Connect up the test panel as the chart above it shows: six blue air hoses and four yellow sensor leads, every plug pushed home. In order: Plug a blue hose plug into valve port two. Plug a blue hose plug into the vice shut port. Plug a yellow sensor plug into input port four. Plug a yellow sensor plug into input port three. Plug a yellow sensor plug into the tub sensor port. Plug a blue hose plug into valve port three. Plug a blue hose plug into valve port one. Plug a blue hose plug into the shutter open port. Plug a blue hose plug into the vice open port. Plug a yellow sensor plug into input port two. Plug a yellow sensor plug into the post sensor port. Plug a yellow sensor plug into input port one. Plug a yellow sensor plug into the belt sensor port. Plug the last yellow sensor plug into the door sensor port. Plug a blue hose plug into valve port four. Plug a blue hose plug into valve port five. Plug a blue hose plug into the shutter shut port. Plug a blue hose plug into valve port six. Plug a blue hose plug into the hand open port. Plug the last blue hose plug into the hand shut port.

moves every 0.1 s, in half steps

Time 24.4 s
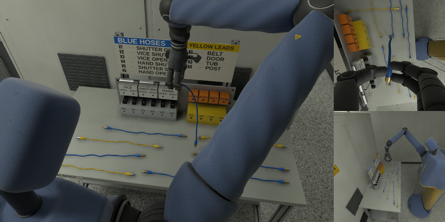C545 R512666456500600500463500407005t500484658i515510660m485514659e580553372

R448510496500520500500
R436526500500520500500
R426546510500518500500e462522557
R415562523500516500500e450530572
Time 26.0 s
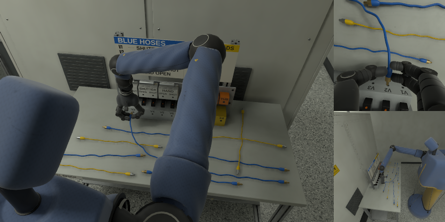C545 R453748484501600501400501506005t500484658i515510660m485514659e534610428

R489576522503516501500e482566517
R498548530e483546511
R502526529e488528507
R501510515
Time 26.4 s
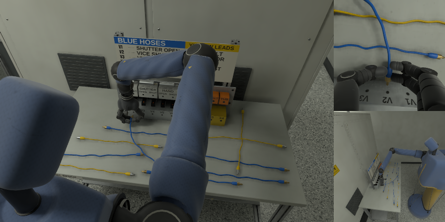C545 R452757490501600502401501510005t500484658i515510660m485514659e530620431

hold
hold
hold
hold
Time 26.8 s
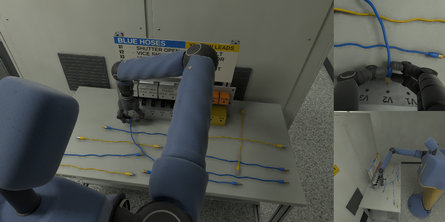C545 R452757490501600502401501510005t500484658i515510660m485514659e530620431

hold
hold
R499496498
hold
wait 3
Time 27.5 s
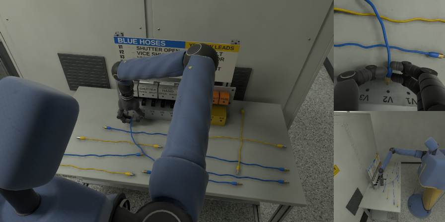C545 R453757490501600502401500510005t500484658i515510660m485514659e530620431

hold
hold
hold
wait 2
R498496508498498501500
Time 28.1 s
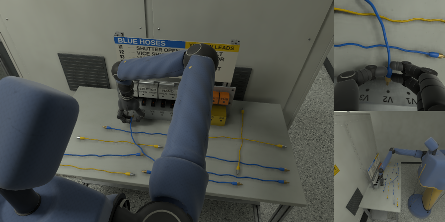C545 R453757490501600502401500510005t500484658i515510660m485514659e530620431

R497496515496498502500
R497496520496498500500
R496498518496498500500
R497498515
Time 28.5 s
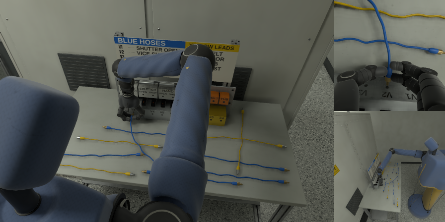C545 R452757494500600499400500509005t500484658i515510660m485514659e527621432

R499496507
R501496506
R499496507
R499498507
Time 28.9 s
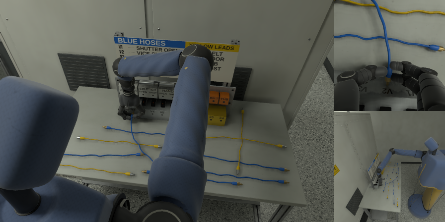C545 R453757496500600499400500509005t500484658i515510660m485514659e526622432

R499498507
Rt500519489i500484491m500484492
hold
R499496503
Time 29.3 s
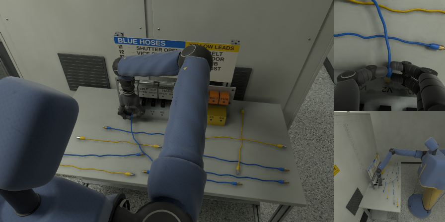C545 R453757497500600499400500509005t500485658i515510660m485514660e526622432

hold
hold
R500498509
R501498515
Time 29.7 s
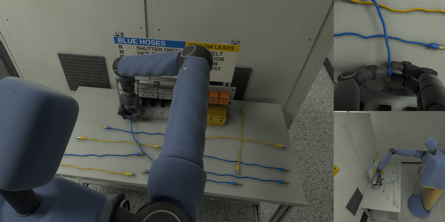C545 R453757498500600499400500508005t500485658i515510660m485514660e526622432

R501498518
R501496518
R502496520
R502496520
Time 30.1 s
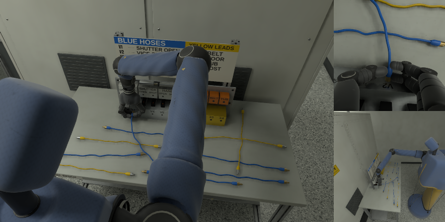C545 R453757500500600499400500509005t500485659i515510661m485514660e524623432

R501498515
hold
R500496516500500500500
hold
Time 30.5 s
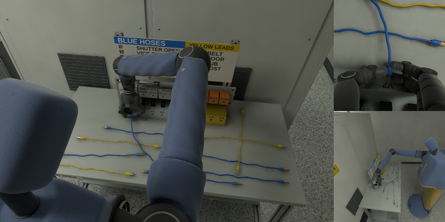C545 R453757500500600499400500508005t500485659i515510661m485514660e524623432

hold
R500496509
R499496503e494498501
R498498496e494496501
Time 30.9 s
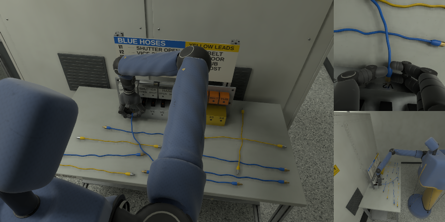C545 R453757500500600499400500508005t500485659i515510661m485514660e525623432

R497496495
R497496495
hold
hold
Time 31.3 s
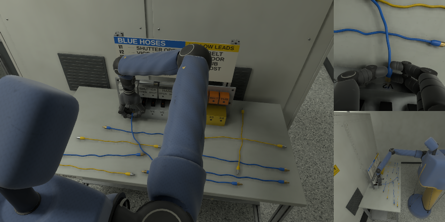C545 R453757499500600499400500508005t500485659i515510661m485514660e525621432

Rt500517489i500485491m500485492
Rt500508494i500496495m500494496
Rt500496499i500507498m500504499
Rt500492501i500511499m500508500
Rt500492501i500511499m500508500
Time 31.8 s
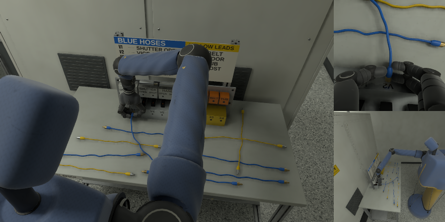C545 R453757499500600499400500508012t500482658i515515659m485517659e525621432

R496498497t500494501i500508501
Rt500498500i500503500m500502500
hold
Rt500501500i500499500
hold
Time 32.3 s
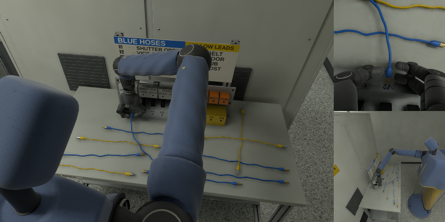C545 R453757499500600499400500508023t500477659i515522660m485522660e525622432

hold
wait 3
R498492496
R498480496
R501468490500498500500
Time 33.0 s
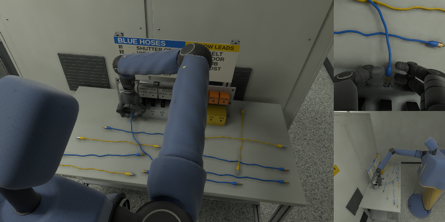C545 R453755499500600499400500508022t500477659i515522660m485522660e525621432

R507462480500494500500
R517466464500480500500
R530478445499458498500
R538490432499434498500e542460482
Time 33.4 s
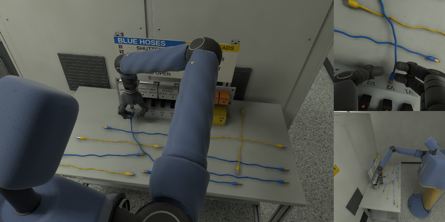C545 R458749490500600499401500486022t500477659i515522660m485522660e532614429

R542496430500416500500e539452479
R539498433500408500500e532454480
R535498435499404498500e526456481
R535500438499404498500e520458482
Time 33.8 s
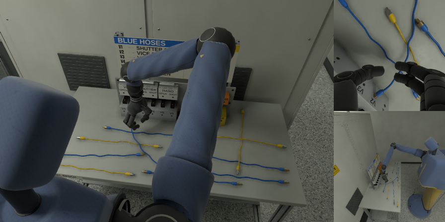C545 R466750476501600500432501427022t500477659i515522660m485522660e540603425

R536500440497402499500e517456482
R536500440498402501500e516456480
R534500441500402500500e515458481
R534500441500404500500e515462481
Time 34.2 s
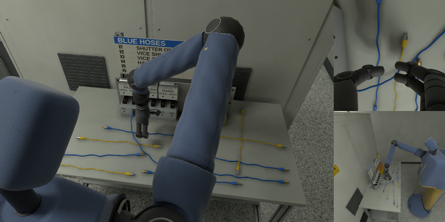C545 R474750464501600501498501400022t500477659i515522660m485522660e543592420

R535498438499402498500e510462481
R535500438497402499500e510464481
R534500441498404501500e512466480
R534500441500404500500e513468482
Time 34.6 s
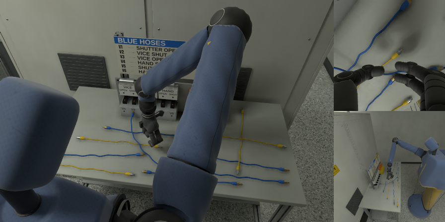C545 R482751451500600501564500423022t500477659i515522660m485522660e545583415

R535500438500402500500e510470481
R534500441499402498500e516474482
R534500441499406498500e530492484
R533498443499408498500e547502481
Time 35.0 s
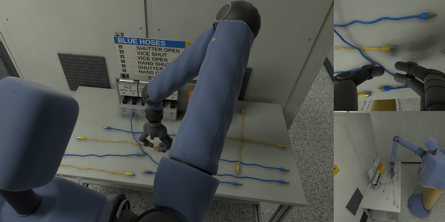C545 R490751438500600501599500484022t500477659i515522660m485522660e549577411

R535500442497408499500e556512481
R535502442497408499500e558514480
R536500440500408500500e558516477
R535500438500412500500e568524474
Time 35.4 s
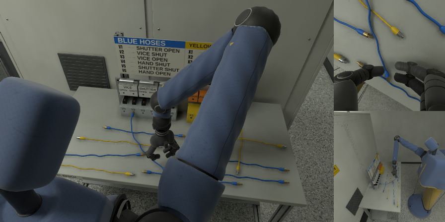C545 R498752426500600501587500549022t500477659i515522660m485522660e560579406

R534500436499424498500e595548469
R533502439499442498500e608568464
R528502451500466500500e593566466
R519500467500486500500e564548475
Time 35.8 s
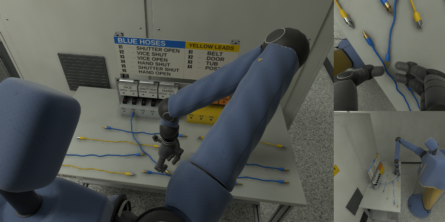C545 R505752415499600501564500577022t500477659i515522660m485522660e580590399

R505498484499496498500e531528490
hold
hold
hold
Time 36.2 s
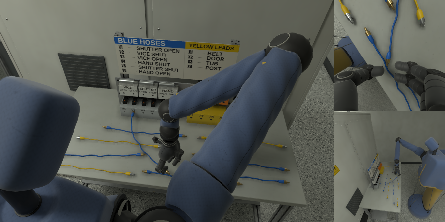C545 R505752414500600500563500578022t500477659i515522660m485522660e583593398

R492510502500504500500e511532503
R481522508500508500500e517562511
R475534513499512498500e511580521
R472538515499514498500e502582524
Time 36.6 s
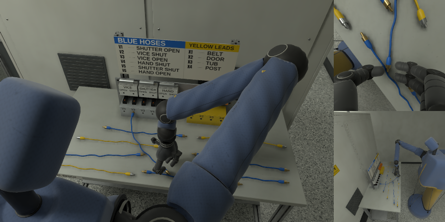C545 R501758416500600499568500573022t500477659i515522660m485522660e585603401

R479542511e510584515
R490540507502504499500e526582502
R506528511e536574487
R517514518e542558477
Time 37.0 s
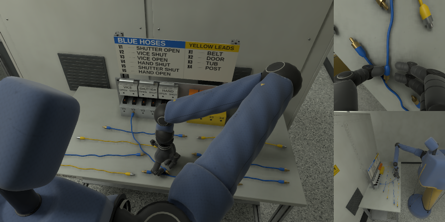C545 R501765419501600499570500571022t500477659i515522660m485522660e588619402

R517510514499500503500e533538477
R507510508e522520486
R500508500
R497502499500500500500m500500501
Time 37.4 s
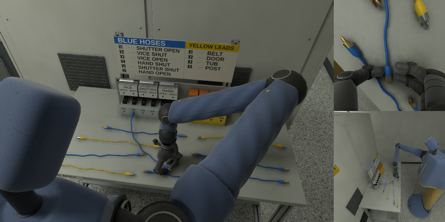C545 R502767421499600499570501571022t500477658i515521659m485522659e592624400

hold
hold
Ri500501501m500500501
hold
R495502498500498500500t500505500i500496501m500496501
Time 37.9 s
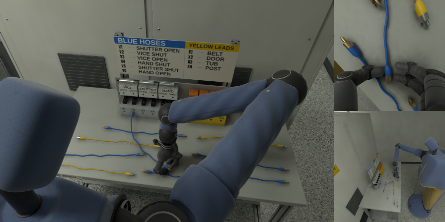C545 R502767421499600499570502571022t500477659i515521659m485521659e592624399

R491500496500492500500
R488500495500486500500m500496501
R493502495500484500500t500504500i500495500m500495500
R495502496500486500500i500495500m500495500
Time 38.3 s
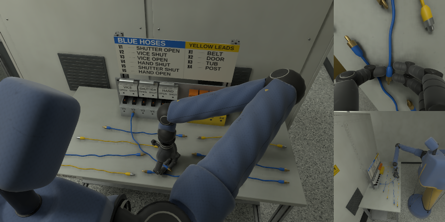C545 R501767421499600498564502577013t500482659i515517660m485517660e591624400

R498500496500490500500t500498500m500501500
R498500496500494500500i500496501
Ri500495500
Ri500499501
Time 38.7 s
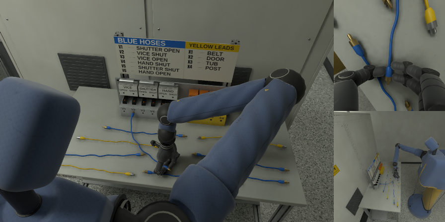C545 R501767420499600498560502580012t500480659i515512660m485517659e591624400

Rt500508496i500496497m500495498
Rt500515492i500491494m500489495
Rt500520488i500487491m500484492
hold
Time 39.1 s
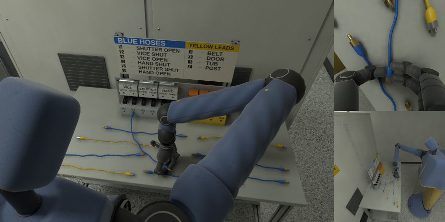C545 R501767420499600498560502580007t500484657i515511659m485515659e591624400

Rt500517490i500486493
Rt500517490
Rm500486493
Rt500515492i500488494m500488495
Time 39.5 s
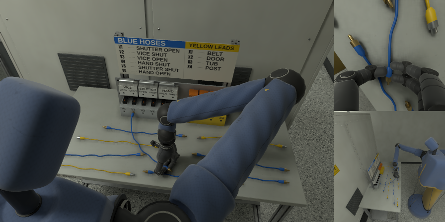C545 R501767420499600498560502580006t500484657i515511659m485515659e591624400

Rt500513494i500490495m500490496
Rt500514493i500489494m500489495
Rt500516491i500487493m500487494
Rt500518489i500486492m500485493
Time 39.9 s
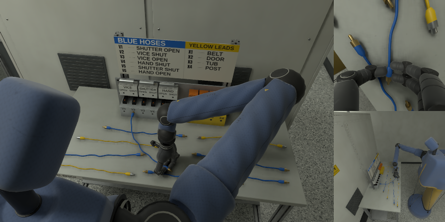C545 R501767420499600498560502580007t500484658i515511659m485515659e591624400

Ri500485491m500484492
Rt500518489
hold
hold
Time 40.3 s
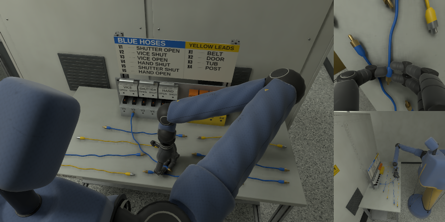C545 R501767420499600498560502580006t500484658i515511659m485515659e591624400

R497482499
R495462503500504500500
R485440519502522499500t500517490i500486492m500485493
R474426539501542497500t500514492i500488494m500488494e483456507
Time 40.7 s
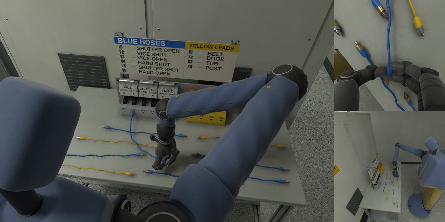C545 R500758423499600499569501573006t500484658i515511660m485515660e591620400

R464414556501560497500t500515492m500487494e473450513
R457410564499570498500t500517490i500486492m500485492e471454513
R455412568499574498500t500519488i500484490m500484491e466458516
R454418570501574497500e461464521
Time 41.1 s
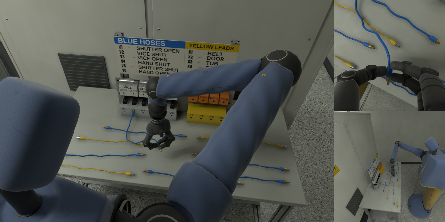C545 R491740437500600499596500530006t500485658i515511660m485515660e584609403

R453432573501580497500e457476526
R451450574502586499500e454490529
R452472567500592500500e455506531
R459486559500596500500
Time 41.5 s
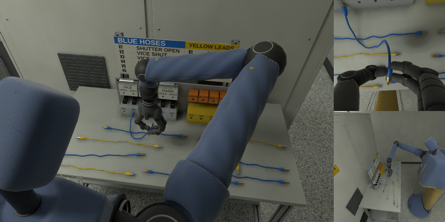C545 R482731452500600499594500465006t500485658i515511660m485515660e574606409

R462492552500600500500
R466494546502600499500
R467492545502602499500e469526523
R466492546502602499500e471526522
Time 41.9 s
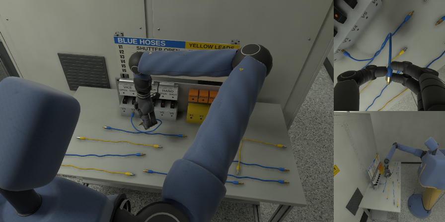C545 R475730463499600499545499411006t500485658i515511660m485515660e567611415

R466494546502600499500e471528522
R466494546503602501500e468528522
R466494546503602501500e470530521
R468492547503600501500e466528521
